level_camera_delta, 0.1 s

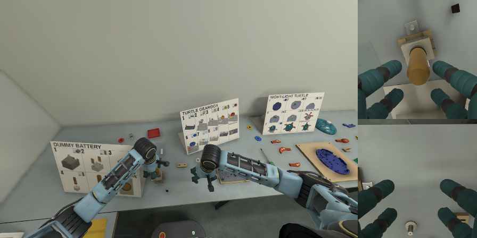R 118 633 209, 0 100 0, -100 0 -9, 48, tips 19 -32 130, 19 32 131, -19 32 131, -19 -32 131. L -131 640 246, 1 100 0, -22 0 -98, 32, tips 18 24 131, 19 -25 131, -19 -24 131, -19 24 131. Base. Camera 742, 0 72 70, 100 0 0

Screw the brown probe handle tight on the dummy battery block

R500500500500500500501t500500500i500501500r500499500 L501501489500431501501t500500500i500499500m500501500r500500500 B500500500
